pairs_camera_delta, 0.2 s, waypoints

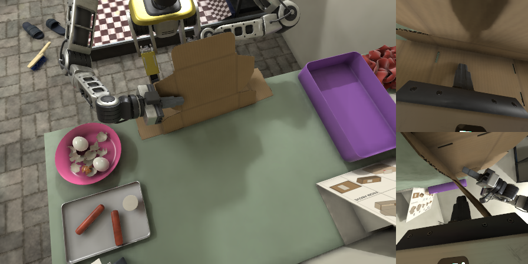R -59 -97 653, 86 -18 47, -36 -88 32, 0. L 72 -132 780, 20 92 32, -95 26 -15, 0. Base. Camera 1498, 4 -35 -94

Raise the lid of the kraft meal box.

R: position x=-7 y=-12 z=+15 rotation rx=+0.2 ry=-0.1 rz=-0.3 | L: position x=+0 y=+2 z=+11 rotation rx=+1.8 ry=-0.2 rz=+0.1 | base forward=+0 left=+0 turn_left=+0.0
